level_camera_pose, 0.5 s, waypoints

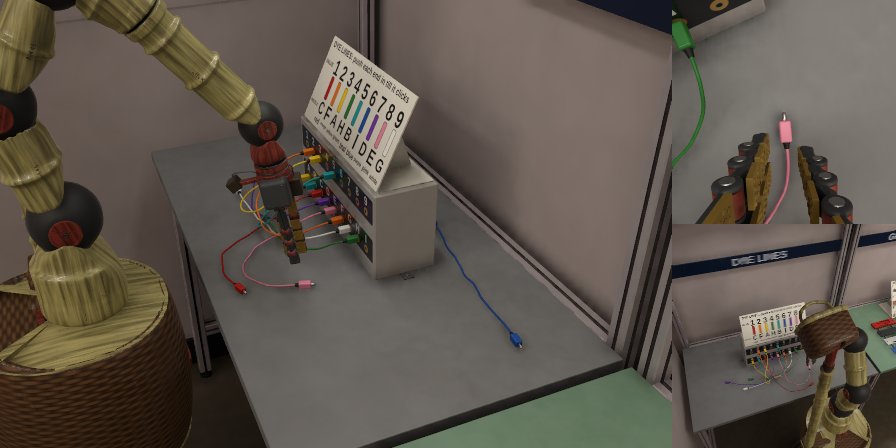R -106 794 1201, 16 99 1, 0 1 -100, 24. Base. Camera 1737, -1 52 85, 100 3 0
R474699550516599501500501400024 B500500500

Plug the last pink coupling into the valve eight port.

R474715550517599501504500400024
